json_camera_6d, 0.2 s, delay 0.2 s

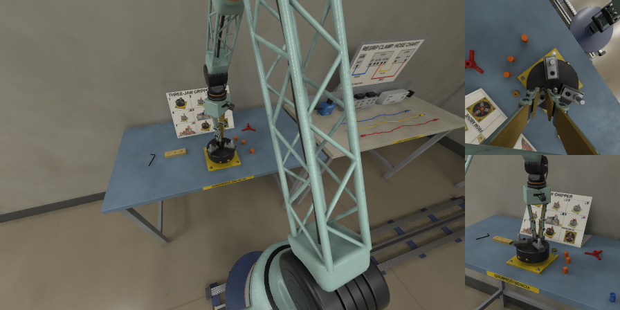R -73 -115 908, 0 67 75, -49 65 -58, 19. Camera 745, 0 -67 -74
{"arm": {"position": [-0.073, -0.115, 0.908], "rotation": [0.869, 0.371, -0.327, -0.494, 0.648, -0.580], "gripper": 0.019}}

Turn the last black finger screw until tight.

{"arm": {"position": [-0.078, -0.112, 0.906], "rotation": [0.412, 0.679, -0.607, -0.911, 0.307, -0.274], "gripper": 0.000}}
